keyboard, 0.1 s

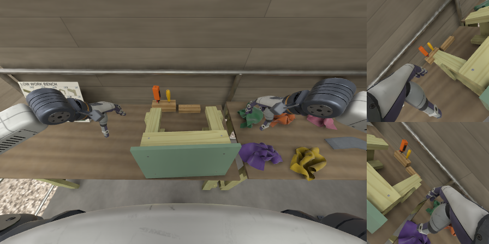R 295 389 319, 0 100 0, -26 0 97, 73, tips 15 3 124, 23 91 125, 6 91 125, -10 40 66, -21 39 59. L -292 417 319, 0 100 0, -25 0 -97, 96, tips 15 13 123, 21 -106 124, 4 -106 126, -12 -107 121, -28 -105 102. Base. Head 0 52. Camera 764, 0 79 62, 100 0 0

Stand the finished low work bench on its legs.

R> x1
